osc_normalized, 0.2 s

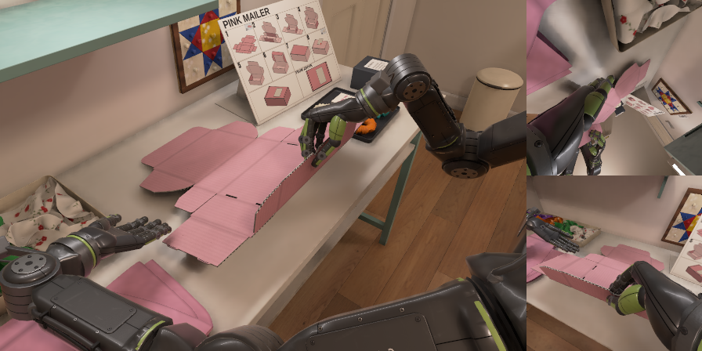R 448 19 148, -2 51 -86, 99 13 6, 0, tips 16 38 124, 21 50 125, 4 51 125, -13 50 122, -27 49 109. L 621 301 159, 31 -87 38, -13 35 93, 29, tips 55 -104 74, 27 -143 97, 4 -153 102, -17 -145 97, -39 -121 88. Base. Camera 135 528 596, 50 -58 -64, -76 -65 0

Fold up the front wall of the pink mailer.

[0.010, 0.003, 0.181, -0.018, 0.093, 0.001, 1.00, 0.000, 0.000, 0.000, 0.000, 0.000, 0.000, 0.000, 0.000, 0.000, 0.000, 0.000, 0.000, 0.000, 0.000, 0.000, 0.000, 0.000, 0.000, 0.000, 0.000, 0.000, 0.38, 0.000, 0.000, 0.000, 0.000, 0.000, 0.000, 0.000, 0.000, 0.000, 0.000, 0.000, 0.000, 0.000, 0.000, 0.000, 0.000, 0.000, 0.000]
